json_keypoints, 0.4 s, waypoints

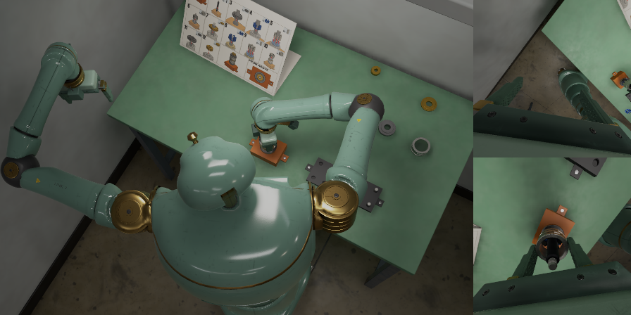R 363 -77 958, 0 0 -100, -99 -15 0, 57. L 394 419 1250, 0 0 -100, 0 -100 0, 110. Base. Camera -265 -117 2548, 34 8 -94, 0 -100 -9
{"right": {"points": [363.7, -77.1, 1078.0, 401.7, -70.9, 958.0, 325.2, -82.5, 958.1]}, "left": {"points": [394.5, 419.4, 1370.3, 394.5, 354.4, 1250.3, 394.4, 484.4, 1250.2]}, "base": [0.0, 0.0, 0.000]}

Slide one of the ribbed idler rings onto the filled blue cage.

{"right": {"points": [362.2, -77.1, 1068.4, 395.5, -71.6, 948.4, 329.0, -81.7, 948.4]}, "left": {"points": [394.1, 419.2, 1370.5, 394.1, 354.2, 1250.5, 394.0, 484.2, 1250.4]}, "base": [0.1, 0.1, 0.001]}
